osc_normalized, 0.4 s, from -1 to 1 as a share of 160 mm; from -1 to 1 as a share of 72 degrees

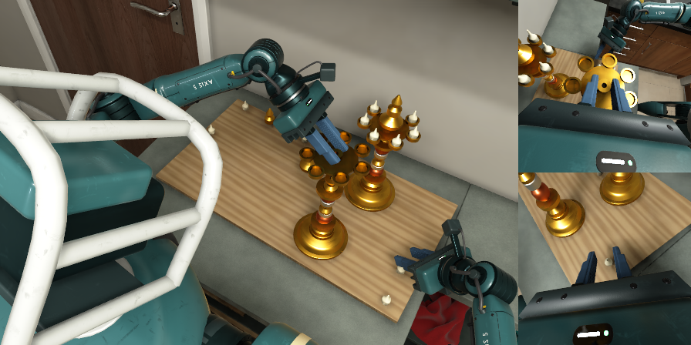R 503 -282 78, 35 62 -71, 87 -49 0, 30. L 491 -91 301, 0 -75 -66, -100 0 0, 23. Base. Camera -52 -268 927, 53 33 -78, 53 -85 0

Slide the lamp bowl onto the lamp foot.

[0.000, 0.000, 0.000, 0.000, 0.000, 0.000, 0.45, -0.001, -0.010, -0.055, 0.016, -0.002, -0.001, 0.78, 0.000, 0.000, 0.000]
